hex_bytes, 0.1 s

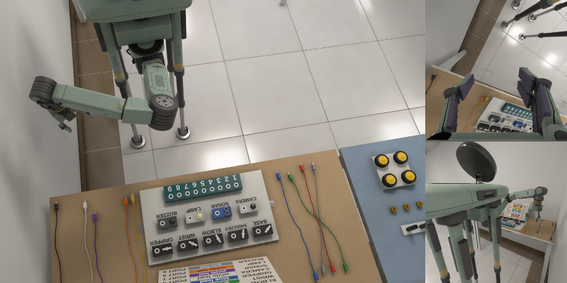R -417 1255 617, 15 98 8, 74 -17 65, 80. Base. Camera 1533, 5 92 40, 100 -6 0

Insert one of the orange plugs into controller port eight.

7947CA84E7987F76F0AB0800800800
